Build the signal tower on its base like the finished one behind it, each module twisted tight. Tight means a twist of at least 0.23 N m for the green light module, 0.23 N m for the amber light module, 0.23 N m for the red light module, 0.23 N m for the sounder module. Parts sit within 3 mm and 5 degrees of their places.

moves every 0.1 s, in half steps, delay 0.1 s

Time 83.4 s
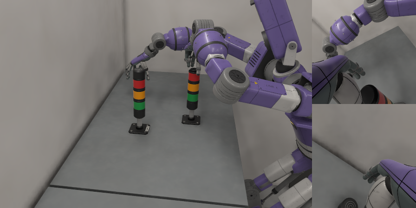C526 R480652655500600500402500518092t515494624i523600626m506600625r490540566e579600657 L544614586499600500520500402092t515507624i524400626m507400625r490460566e563599497

L501460487500494500500
L505464474500490500500
L505470458500486500500
L506474443500482500500e516482450
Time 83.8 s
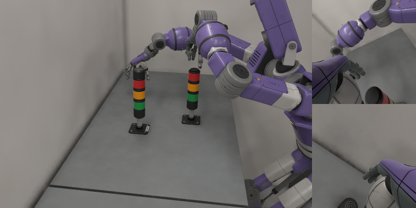C526 R480652655500600500402500518092t515494624i523600626m506600625r490540566e579600657 L545606582499600500525500403092t515507624i524400626m507400625r490460566e565594497

R502506502 L505480429500478500500
R502514502 L505486419500478500500
R502522502 L506488411500476498500
R502526500 L505492409500476498500
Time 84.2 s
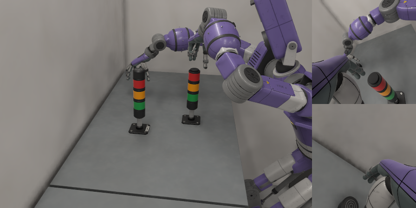C526 R480655655500600500402500518092t515494624i523600626m506600625r490540566e579601657 L546601564499600500542500409092t515507624i524400626m507400625r490460566e570592480

R504528501 L507494409500474498500e537500425
R504532501 L509498408500474498500
R502532502 L509498408500476498500
R500534500 L509500408500476500500
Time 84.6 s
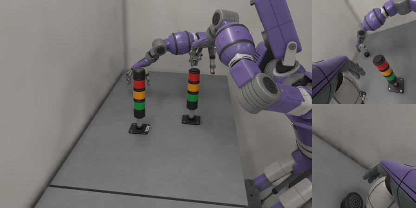C526 R481661655500600500402500518092t515494624i523600626m506600625r490540566e579603658 L548601547500600500557501418092t515507624i524400626m507400625r490460566e576593468

R500532500500502500500 L508504414498476500500
R502532500 L507506417498476498500
R502528500 L506508423500478498500e547510449
R502526500 L504506432500482498500
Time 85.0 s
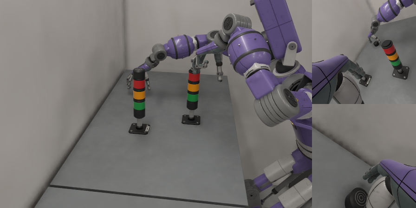C526 R481668655500600500402500518092t515494624i523600626m506600625r490540566e579605658 L550602526500600500572500431092t515507624i524400626m507400625r490460566e588597452

R500522500 L504506444500484498500
R500520500 L505506456500486500500
R500512500 L503502477
hold
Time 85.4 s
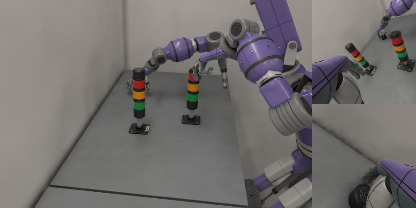C526 R482672655500600500402500518092t515494624i523600626m506600625r490540566e578607658 L551603517500600501578501438092t515507624i524400626m507400625r490460566e594599446

L498500500
hold
Rt500504500i500498500m500498500 L500500500
Rt500506500i500495500m500495500
hold
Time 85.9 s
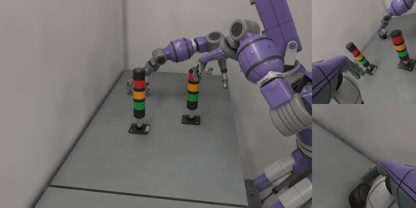C526 R481672655500600500402500518088t515496624i523599626m506599625r490540566e578607658 L550603517500600500578500438092t515507624i524400626m507400625r490460566e594599446

Rt500505500i500496500m500495500
Rt500506500i500496500m500495500
Rt500506500i500496500m500495500
Rt500506500i500496500m500495500
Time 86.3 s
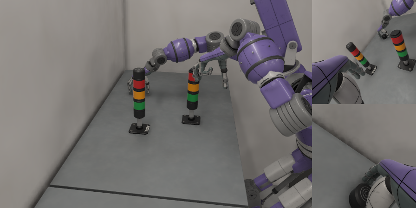C526 R481672655500600500402500518074t515503624i523593626m506592625r490540566e578607658 L551603517500600500578500438092t515507624i524400626m507400625r490460566e594599446

Rt500505500i500496500m500495500
Rt500505500i500496500m500495500
Rt500505500i500496500m500495500
Rt500504500i500496500m500495500
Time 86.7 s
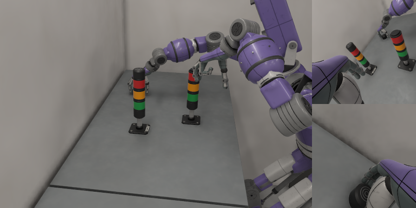C526 R481672655500600500402500518062t515510624i523588626m506586625r490540566e578607658 L551603517500600500578500438092t515507624i524400626m507400625r490460566e594599446

Rt500504500i500496500m500495500
Rt500504500i501496500m500495500
Rt500504500i501496500m500495500
Rt500504500i500495500m500495500
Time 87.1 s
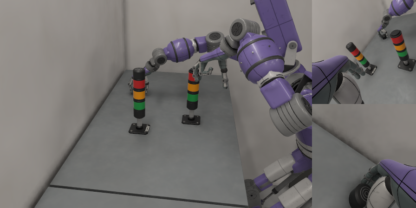C526 R481672655500600500402500518052t515514624i524583626m506580626r490540566e578607658 L551603517500600500578500438092t515507624i524400626m507400625r490460566e594599446

Rt500503500i500495500m500495500
Rt500499500i500495500m500499500
Ri500495500
Ri500494500
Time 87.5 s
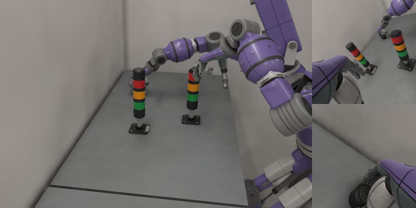C526 R481672655500600500402500518047t515515624i524577626m506577626r490540566e578607658 L551603517500600500578500438092t515507624i524400626m507400625r490460566e594599446

Ri500499500m500499500
Rt501509499i499497499m500496499r500500499
Rt501518498i499494499m500492498r500500497
Rt501522496i499491498m500490497
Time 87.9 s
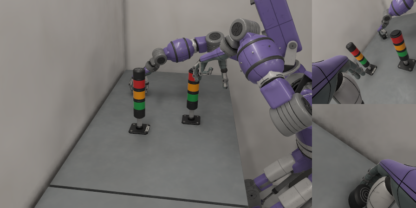C526 R481672655500600500402500518044t515516624i524575625m506575625r490540565e578607658 L551603517500600500578500438092t515507624i524400626m507400625r490460566e594599446

R500496500t501524495i499488498m500488497r500500497
R498480500500494500500t503536489i498481495m500482494r500500497
R498464500500488500500t504538487i498480495m500480493
R503450497500484500500t504541486i498478494m499479492r500500497
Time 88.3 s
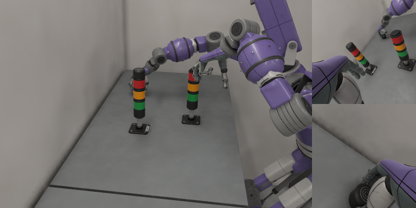C526 R481671655500600500401500517042t515518624i524574625m506575625r490540562e578606658 L550603517500600500578500438092t515507624i524400626m507400625r490460566e594599446

R509442492500480500500i497478494
R512434489500478500500r500501497
R514430489500476500500
R518428488500476500500
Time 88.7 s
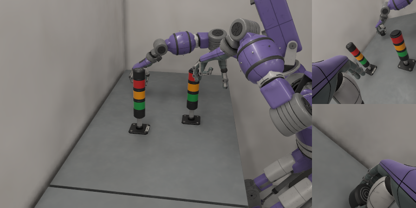C526 R483657654500600500400500500041t515518624i524574625m505574625r490541558e582602660 L551603517500600500578500438092t515507624i524400626m507400625r490460566e594599446

R523424483500474498500m501479493r500501499
R530420475500472498500
R533420471500470498500
R538422465500470500500r500501499
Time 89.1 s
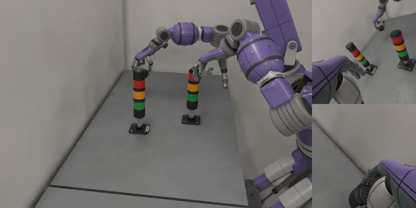C526 R489640650500600500402500481041t515518624i524574625m506574625r490542557e586597662 L550603517500600500578500438092t515507624i524400626m507400625r490460566e594599446

R543424460500468500500
R548428457500468498500
R552430454500468498500e516488507
R553436450500468498500
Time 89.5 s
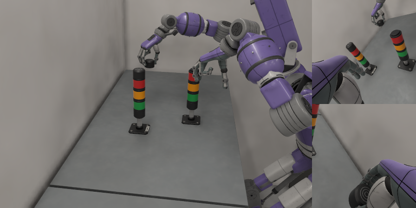C526 R498624641500600501409500458041t515518624i524574625m506574625r490543556e590593664 L551603517500600500578500438092t515507624i524400626m507400625r490460566e594599446

R554442446498466498500
R557446443498466498500
R559456441500468498500
R561462438500470498500
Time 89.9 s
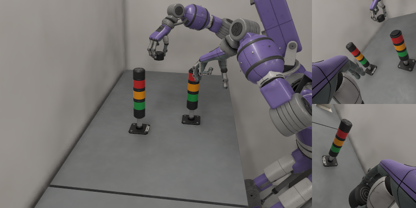C526 R510612629499600500422500437041t515518624i524574625m506574625r490543556e594590665 L551603517500600500578500438092t515507624i524400626m507400625r490460566e594599446

R561470438500470498500
R559476439500472498500
R553482440500474498500
R549488443500474498500
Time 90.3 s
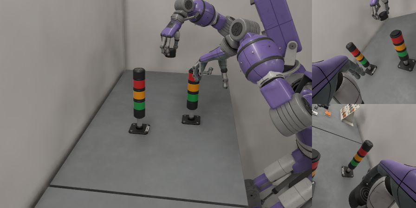C526 R523606616500600501437500422041t515518624i524574625m506574625r490543556e596588666 L551603517500600500578500438092t515507624i524400626m507400625r490460566e594599446

R548490445500474500500
R542494448498478500500
R535498452498480498500
R530502457500482498500
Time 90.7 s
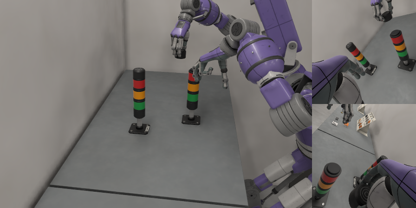C526 R533604605499600500452500412041t515518624i524574625m506574625r490543556e596586665 L551603517500600500578500438092t515507624i524400626m507400625r490460566e594599446

R521504465500486498500
R512502479
R503500493500498500500
hold
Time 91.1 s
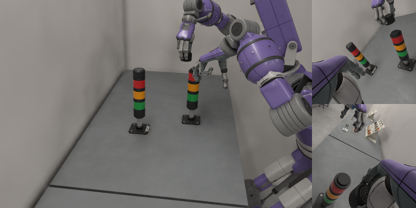C526 R536604598500600500460501408041t515518624i524574625m506574625r490543556e595586664 L551603517500600500578500438092t515507624i524400626m507400625r490460566e594599446

hold
R504500491498496500500
R511500483498492500500
R515500476500488500500
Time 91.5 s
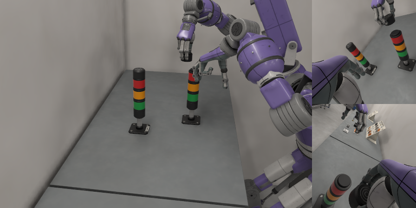C526 R537604597500600500463500407041t515518624i524574625m506574625r490543556e595586664 L551603517500600500578500438092t515507624i524400626m507400625r490460566e594599446

R517502472500486500500
R518504470500486498500e488504492
R520504469500486498500
R518508470498486500500
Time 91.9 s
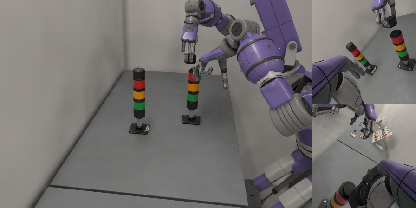C526 R541605590501600500473500404041t515518624i524574625m506574625r490543556e593586662 L550603517500600500578500438092t515507624i524400626m507400625r490460566e594599446

R514510470498486500500
R513512477500488500500
R510512481500490500500
hold
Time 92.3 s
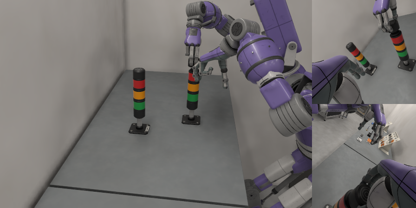C526 R544608585500600500481500402041t515518624i524574625m506574625r490543556e591586661 L550603517500600500578500438092t515507624i524400626m507400625r490460566e594599447

hold
R500500500
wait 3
R502502500
R504504499
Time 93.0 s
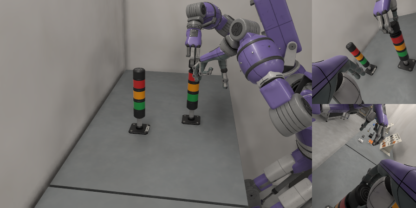C526 R544608585500600499482499402041t515518624i524574625m506574625r490543556e591586661 L551603517500600500578500438092t515507624i524400626m507400625r490460566e594599447

R504506501
R502506502
R500506500
hold
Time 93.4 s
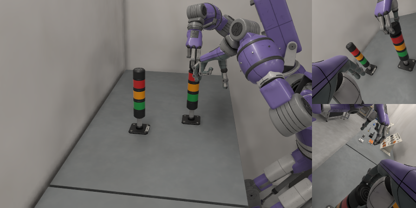C526 R545609585500600499482499402041t515518624i524574625m506574625r490543556e591586662 L551603517500600500578500438092t515507624i524400626m507400625r490460566e594599447

R500504500
R500504500
R500504500
R500504498
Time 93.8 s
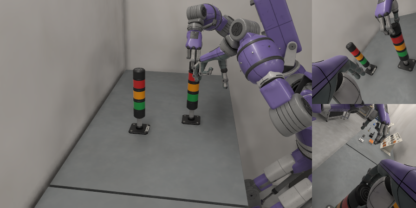C526 R545610585500600499482499402041t515518624i524574625m506574625r490543556e591587662 L551603517500600500578500438092t515507624i524400626m507400625r490460566e594599447

R500506500
R500506500
R500504500
R502504500
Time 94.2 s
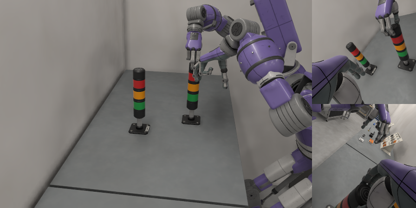C526 R545611585500600499482499402041t515518624i524574625m506574625r490543556e591587662 L550603517500600500578500438092t515507624i524400626m507400625r490460566e594599446

R502504500
R502506500
R502508500
R500500500
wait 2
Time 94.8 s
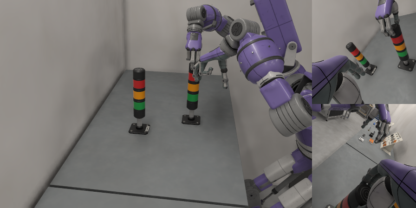C526 R545611585500600500482500402041t515518624i524574625m506574625r490543556e591587662 L550603517500600500578500438092t515507624i524400626m507400625r490460566e594599447

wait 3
R502500500500502500500t503534489i498482496m500483495r499501499
R502502500500508500500t502530492i498485497m500485496
R502504500498514500500t503534490i498483496m500483495
R500504500498518500500t504537487i498481495m500481494
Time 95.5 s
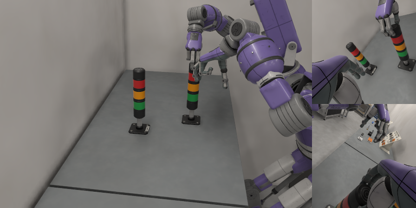C526 R545611584500600499476499403041t513518624i524574625m506575626r489544555e592587663 L550603517500600500578500438092t515507624i524400626m507400625r490460566e594599447

R500504500500522500500t506541485i497479494m500479493r500500501
R500504500500524500500
R500502500500524500500
R500504500500522500500
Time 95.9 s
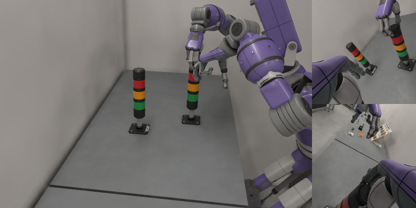C526 R545611584500600499460499408041t514518624i524574625m506575625r489544556e595585664 L551603517500600500578500438092t515507624i524400626m507400625r490460566e594599446

R500504500500522500500
R500504500500524500500
R500504500500524500500
R500504500500524500500
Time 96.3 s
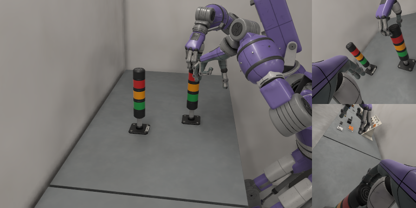C526 R545612584500600499447499415041t514518624i524574625m506575625r489544556e597584664 L551603517500600500578500438092t515507624i524400626m507400625r490460566e594599446

R500504500500524500500
R500504500500524500500
R500504500500524500500
R500504500500524500500t507541485i497478494
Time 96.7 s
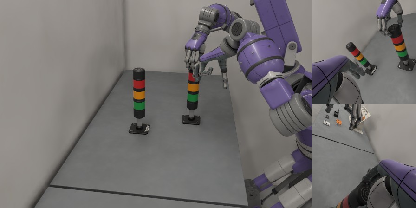C526 R545612584500600499432499427041t514518624i524574625m506575625r489544556e599582664 L551603517500600500578500438092t515507624i524400626m507400625r490460566e594599446

R500504500500524500500
R500504500500524498500
R502504500500524500500
R502504500500524500500
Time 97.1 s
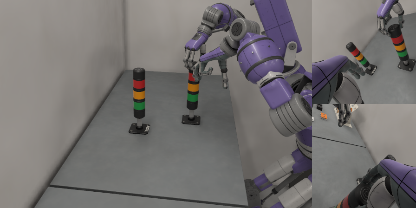C526 R545612584500600499420499440041t515518624i524574625m506575625r489544556e601579664 L550603517500600500578500438092t515507624i524400626m507400625r490460566e594599447

R500504500500524500500
R500504500502522500500
R502504500502524500500
R502504500500524500500
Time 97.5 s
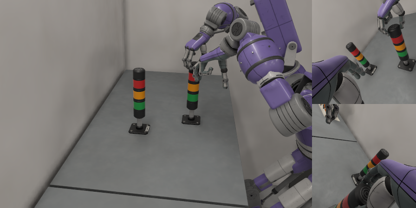C526 R545612584500600500412499453041t515518624i524574625m506575625r489544556e601576662 L551603517500600500578500438092t515507624i524400626m507400625r490460566e594599447

R500504500500524500500
R500504500500524500500
R502504500500524498500
R502504500500524498500
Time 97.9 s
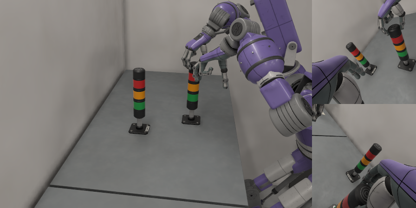C526 R545612584500600499404499471041t515518624i524574625m506575625r489544556e602572659 L551603517500600500578500438092t515507624i524400626m507400625r490460566e594599447

R500504500502524500500
R502504500502524500500
R502504500500522500500
R500504500500518500500
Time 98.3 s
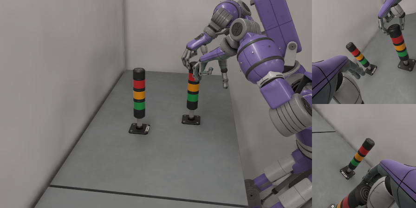C526 R545612584500600499401499488041t514518624i524574625m506575625r489544556e603568656 L550603517500600500578500438092t515507624i524400626m507400625r490460566e594599447

R500504500500516500500
R500504502500516500500
R500504502502512500500
R500504500502508498500
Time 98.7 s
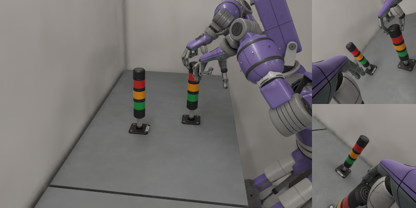C526 R545612584499600500400499498041t514518624i524574625m507575626r489544556e603566654 L551603517500600500578500438092t515507624i524400626m507400625r490460566e594599447

R502504500500508498500
R502504502500506500500t508541485m499478492
R500504502500506500500
R500504500500506500500
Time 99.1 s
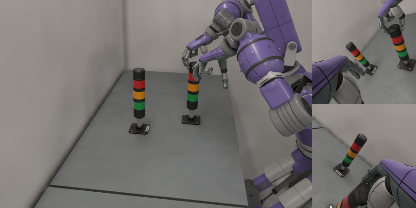C526 R545612584499600499400499502041t515518624i524574625m506575625r489544556e603565653 L550603517500600500578500438092t515507624i524400626m507400625r490460566e594599447

R502504500500506500500
R502504502502506500500
R500504502502506498500
R500500500500498500500
